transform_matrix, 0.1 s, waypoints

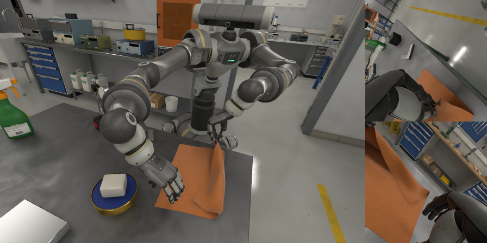R 684 -511 69, 0 0 -100, 64 77 0, 48, tips 13 9 104, 18 69 105, 4 70 105, -11 70 102, -23 72 92. L 560 -270 73, 29 -6 -96, 68 72 16, 0, tips 12 -31 105, 18 -41 105, 4 -41 106, -11 -38 103, -23 -40 92. Camera 953 -603 453, -76 37 -53, 40 91 6
right matrix: -0.767 0.642 0.001 0.684 0.642 0.767 0.003 -0.511 0.001 0.003 -1.000 0.069; gripper: 0.048; thumb: 0.013 0.009 0.104; index: 0.018 0.069 0.105; middle: 0.004 0.070 0.105; ring: -0.011 0.070 0.102; little: -0.023 0.072 0.092
left matrix: -0.674 0.681 0.288 0.560 0.695 0.716 -0.065 -0.270 -0.250 0.157 -0.955 0.073; gripper: 0.000; thumb: 0.012 -0.031 0.105; index: 0.018 -0.041 0.105; middle: 0.004 -0.041 0.106; ring: -0.011 -0.038 0.103; little: -0.023 -0.040 0.092

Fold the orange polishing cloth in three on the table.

right matrix: -0.767 0.642 0.001 0.684 0.642 0.767 0.003 -0.511 0.001 0.002 -1.000 0.068; gripper: 0.047; index: 0.018 0.069 0.106
left matrix: -0.712 0.616 0.337 0.545 0.654 0.756 -0.001 -0.290 -0.256 0.220 -0.941 0.057; thumb: 0.014 -0.050 0.097; index: 0.016 -0.030 0.100; middle: 0.004 -0.034 0.103
